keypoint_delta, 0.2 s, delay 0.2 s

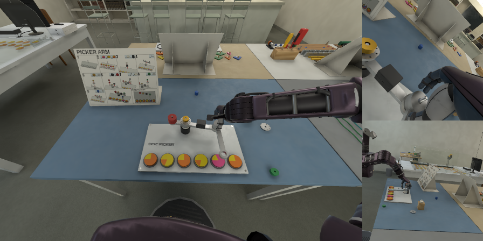R 155 405 317, 0 100 -1, 7 1 100, 44, tips 13 11 104, 20 68 106, 5 68 106, -8 34 55, -18 33 50. Base. Camera 512, 0 78 63, 100 0 0

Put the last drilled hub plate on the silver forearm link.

R552455509499499485501499516t500492500i500508500m500508500r500500500l500500500 B500500500
